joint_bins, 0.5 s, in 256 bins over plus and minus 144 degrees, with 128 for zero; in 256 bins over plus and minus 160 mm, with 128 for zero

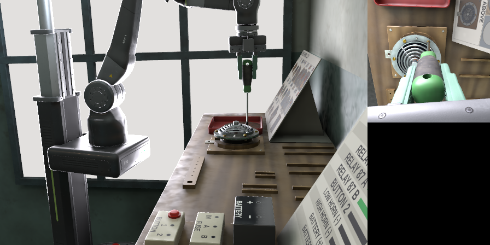R joints -8 30 68 0 82 -102, 586 6 219, 0 0 -100, 94 33 0, 31. Torso joints 424. Base. Camera 893 -1253 378, -38 90 -23, 92 38 -4

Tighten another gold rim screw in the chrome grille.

128 128 128 128 128 131 50 128 128 128 128
